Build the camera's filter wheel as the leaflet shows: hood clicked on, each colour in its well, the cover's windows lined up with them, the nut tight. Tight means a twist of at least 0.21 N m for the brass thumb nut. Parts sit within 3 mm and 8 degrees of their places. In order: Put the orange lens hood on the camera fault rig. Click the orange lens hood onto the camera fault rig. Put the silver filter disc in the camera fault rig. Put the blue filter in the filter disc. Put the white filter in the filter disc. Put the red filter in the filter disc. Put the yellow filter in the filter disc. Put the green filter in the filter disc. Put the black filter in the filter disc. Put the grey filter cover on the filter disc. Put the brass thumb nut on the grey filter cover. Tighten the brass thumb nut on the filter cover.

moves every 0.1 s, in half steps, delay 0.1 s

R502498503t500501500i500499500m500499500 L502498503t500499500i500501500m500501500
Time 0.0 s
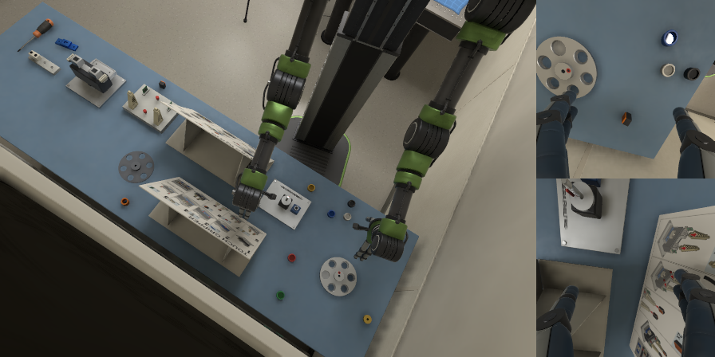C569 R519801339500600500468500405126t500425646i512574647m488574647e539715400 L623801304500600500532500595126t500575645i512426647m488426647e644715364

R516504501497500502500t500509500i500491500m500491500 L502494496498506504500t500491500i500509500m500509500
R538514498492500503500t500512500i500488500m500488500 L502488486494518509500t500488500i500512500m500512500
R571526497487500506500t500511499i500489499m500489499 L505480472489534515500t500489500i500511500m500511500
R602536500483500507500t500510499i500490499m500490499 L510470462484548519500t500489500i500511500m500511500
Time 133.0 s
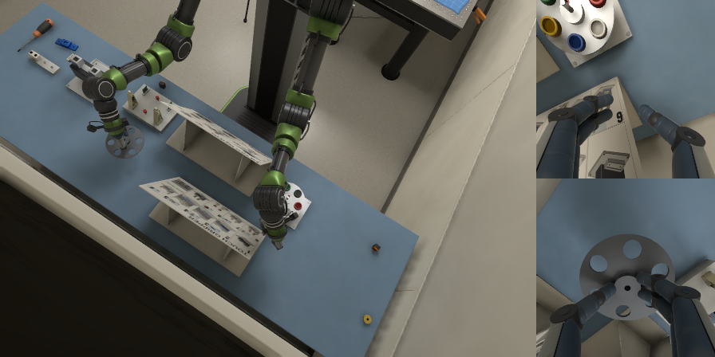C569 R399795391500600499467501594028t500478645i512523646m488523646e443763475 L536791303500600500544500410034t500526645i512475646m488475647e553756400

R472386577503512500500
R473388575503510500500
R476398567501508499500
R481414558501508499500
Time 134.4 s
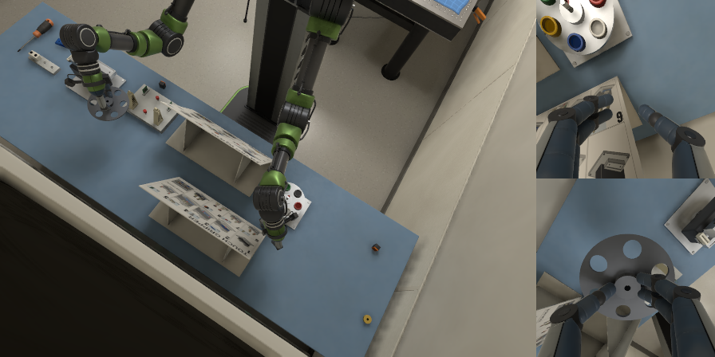C569 R392766410500600500476500597028t500478645i512523646m488523646e436761479 L536791303500600500544500410034t500526645i512475646m488475647e553756400

B501516500
B502525500
B503534500
B503541500
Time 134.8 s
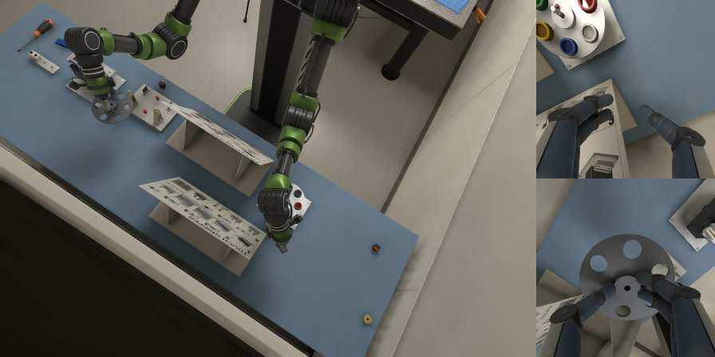C569 R397766407500600500476500597028t500478645i512522646m488523646e440761475 L541790299501600500544500410034t500526645i512475646m488475647e557756396

B503548500
B503554500
B504559499
B504563499
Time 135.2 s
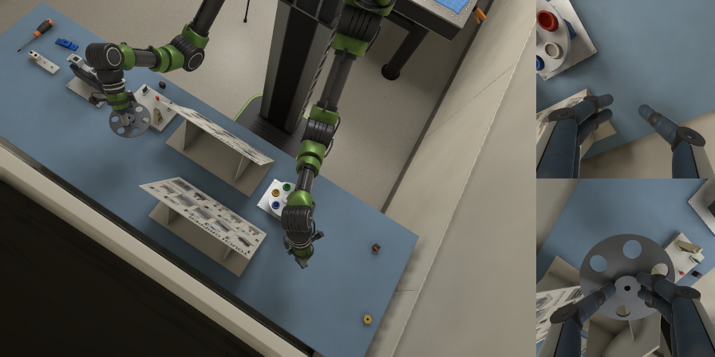C569 R414766394500600500476500597028t500478645i512522646m488523646e456761464 L558791287500600500544500410034t500526645i512475646m488475647e573756385

B504567500
B504570500
B505571500
B505571500
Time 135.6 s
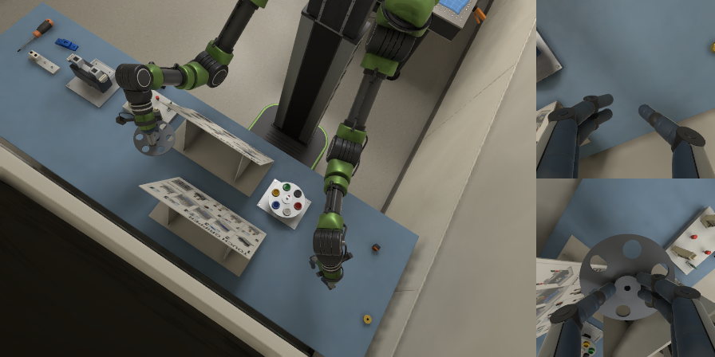C569 R437766378500600500477500597028t500478645i512522646m488523646e478761448 L581791270500600500544500410034t500526645i512475646m488475647e595756369

B505570500
B504567499
B504564500
B504560500
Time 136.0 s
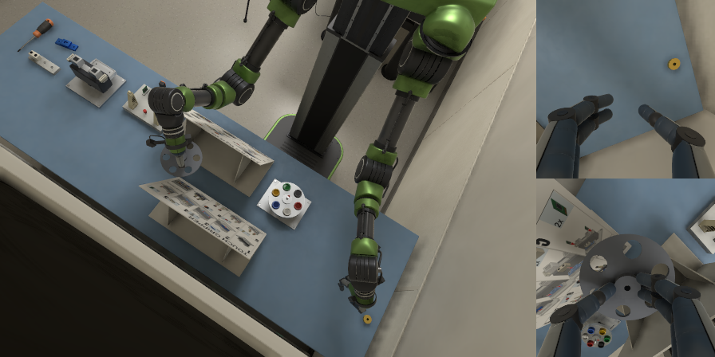C569 R461766360500600500477500597028t500478645i512522646m488523646e502761431 L604791253500600500544500410034t500526645i512475646m488475647e618756351

B504555500
B503549500
B503542500
B503535500
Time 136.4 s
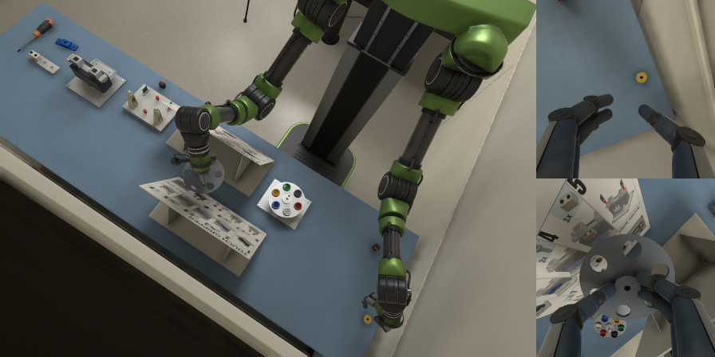C569 R479766347500600500477500597028t500478645i512522646m488523646e521761417 L623791239500600500544500410034t500526645i512475646m488475647e637756338

B502527500
B501518500
B500509500
hold
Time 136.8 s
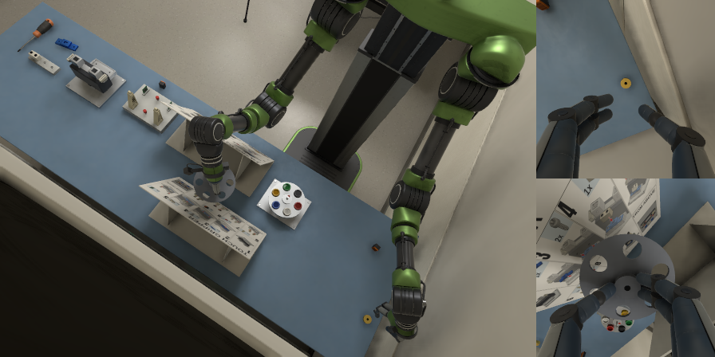C569 R487766341500600500477500597028t500478645i512522646m488523646e530761410 L631791233500600500544500410034t500526645i512475646m488475647e647756330

hold
hold
hold
hold
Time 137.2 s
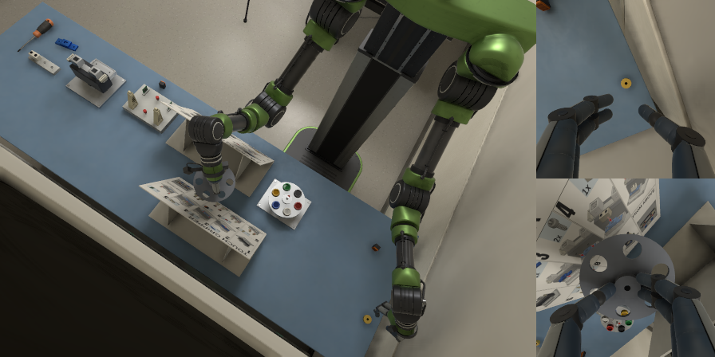C569 R487766342500600500477500597028t500478645i512522646m488523646e531761409 L630791234500600500544500410034t500526645i512475646m488475647e648756330

R521508492500496500500
R540520482500492500500
R567536469500486500500
R587546462500482500500
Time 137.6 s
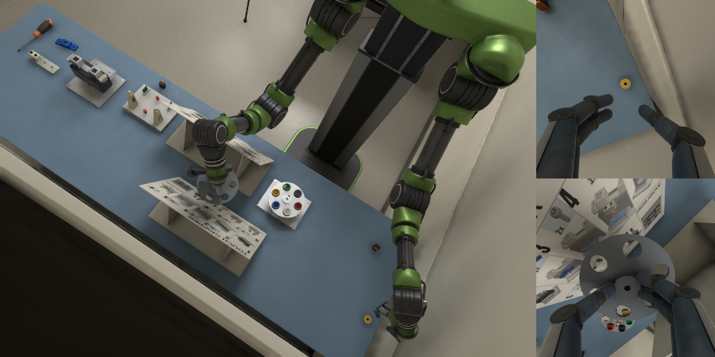C569 R489767340500600500475500597028t500478645i512522646m488523646e532762409 L631791233500600500544500410034t500526645i512475646m488475647e648756330

R604552461500478500500
R612556463500476500500
R617556473500476500500
R619556483498476499500
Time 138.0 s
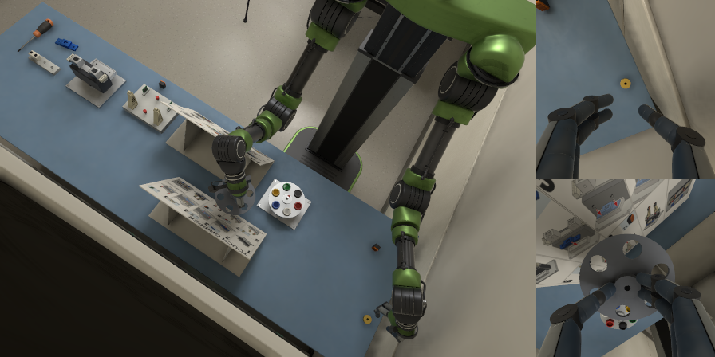C569 R504776334500600500464500593028t500478645i512522646m488523646e541766409 L631791233500600500544500410034t500526645i512475646m488475647e648756330

R620554497498478499500
R621552505498478499500
R620548521500478500500
R621546532500476500500
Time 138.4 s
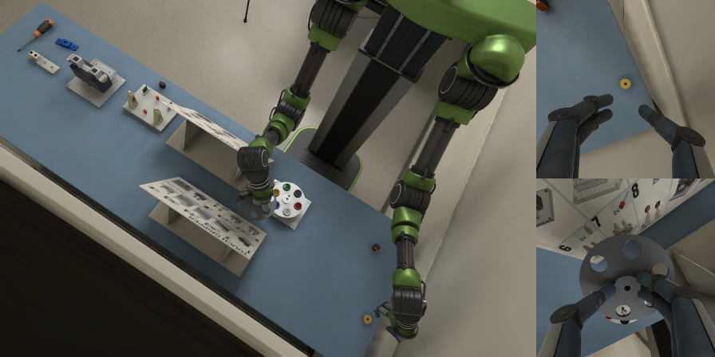C569 R524785331500600500452500588028t500478645i512522646m488523646e551773413 L631791233500600500544500410034t500526645i512475646m488475647e648756330

R619544541500476500500
R613544544498476499500
R600540540498480499500
R583538533500484500500
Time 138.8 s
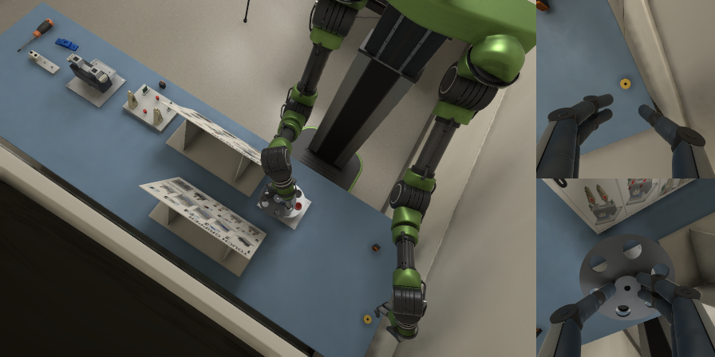C569 R546793337499600500440500580028t500478645i512522646m488523646e561779422 L631791233500600500544500410034t500526645i512475646m488475647e648756330

R557532523500488500500
R534528516
R516518509
hold
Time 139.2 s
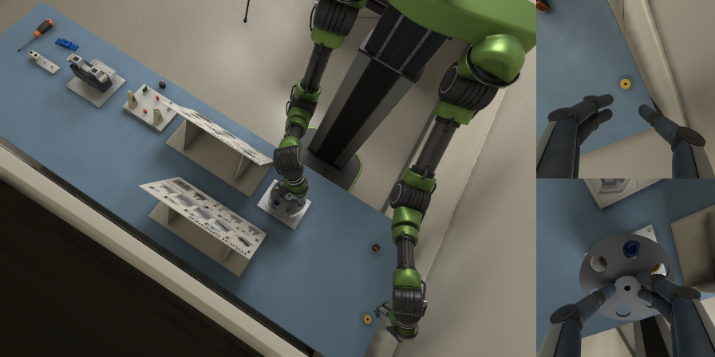C569 R555799341499600500435500576028t500478645i512522646m488523646e566782428 L631791233500600500544500410034t500526645i512475646m488475647e648756330

hold
R500500503
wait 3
Rt500513496m500487496
R500500503
R499502504501496498500
R496504505501494498500
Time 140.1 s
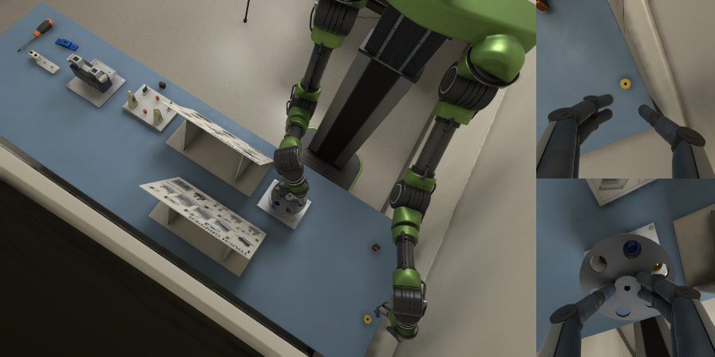C569 R555800341499600500435500576028t500478645i512522646m488523646e567782429 L631791233500600500544500410034t500526645i512475646m488475647e648756330

R496506505501494498500
R497506503501496498500
R500506503
R500506503
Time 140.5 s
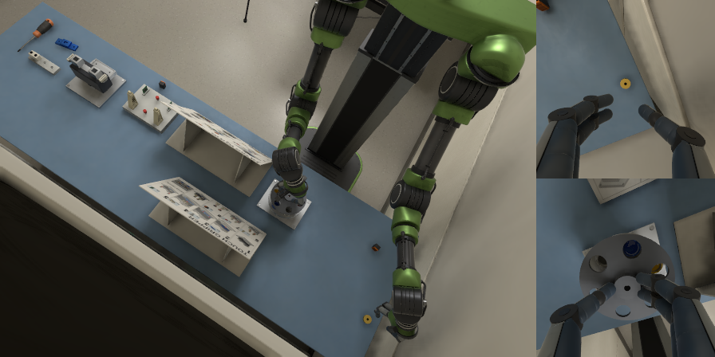C569 R555801341500600501432500574028t500478645i512522646m488523646e566782429 L631791233500600500544500410034t500526645i512475646m488475647e648756330

R500506503
R500506503
R499506502
R499506502
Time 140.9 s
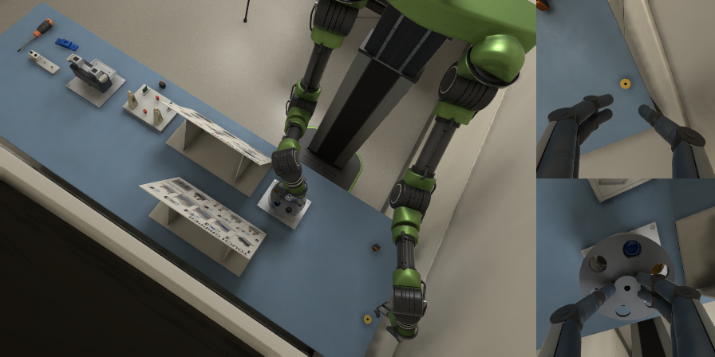C569 R555802342501600501432500573028t500478645i512522646m488523646e567782429 L631791233500600500544500410034t500526645i512475646m488475647e648756330

R500506503
hold
hold
hold
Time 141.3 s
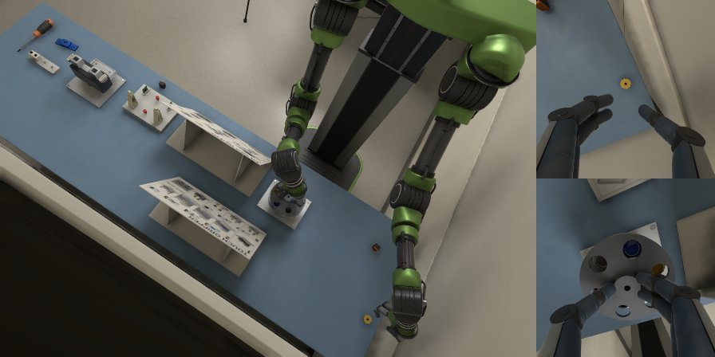C569 R555803342500600501432500573028t500478645i512522646m488523646e567782430 L631791234500600500544500410034t500526645i512475646m488475647e647756330

R500502503
R500504503
R500508503
R500508503
R500510503
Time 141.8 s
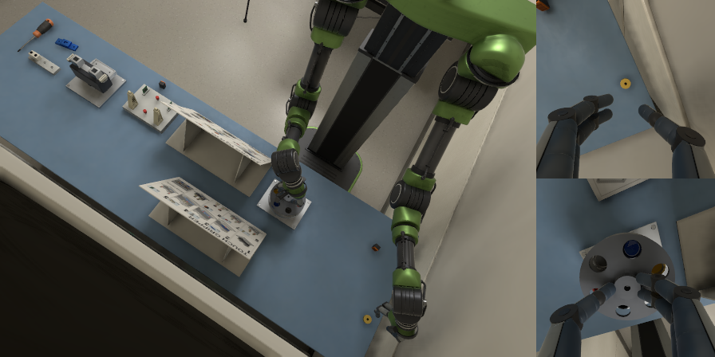C569 R555804342500600501432500573028t500478645i512522646m488523646e567782430 L631791233500600500544500410034t500526645i512475646m488475647e647756330

R500508503
hold
hold
hold
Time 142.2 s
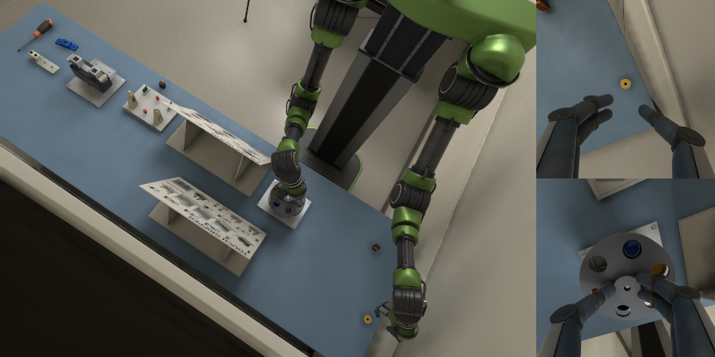C569 R555805342500600501432500573028t500478645i512522646m488523646e567782430 L631791234500600500544500410034t500526645i512475646m488475647e648756330

R500504503
R500502506
R499500504
R497500503
R497498500
